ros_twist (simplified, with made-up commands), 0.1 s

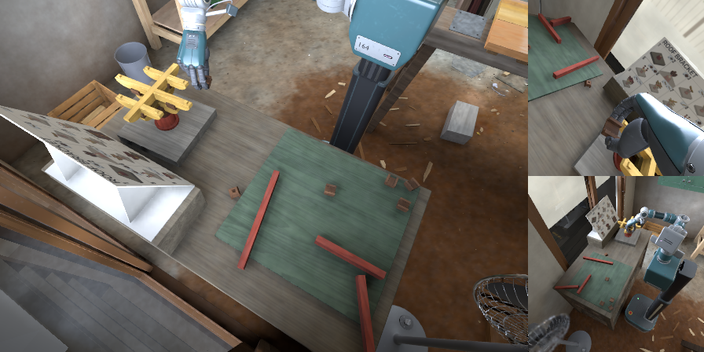R 448 -362 1092, 0 1 -100, 89 45 0, 29, tips 15 23 124, 24 68 125, 6 68 125, -10 42 56, -22 42 51. Base. Camera 870 167 1707, -38 -28 -88, -59 81 0

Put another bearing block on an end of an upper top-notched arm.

twist: {linear: {x: 0.045, y: -0.249, z: 0.038}, angular: {x: 0.01, y: -0.03, z: -0.79}}
gripper: {position: 0.015}
thumb: {thumb_x: 0.000, thumb_y: 0.000, thumb_z: 0.000}
index: {index_x: 0.000, index_y: 0.000, index_z: 0.000}
middle: {middle_x: 0.000, middle_y: 0.000, middle_z: 0.000}
ring: {ring_x: 0.000, ring_y: 0.000, ring_z: 0.000}
little: {little_x: 0.000, little_y: 0.000, little_z: 0.000}
cmd_vel: {linear: {x: 0.000, y: 0.000}, angular: {z: 0.00}}
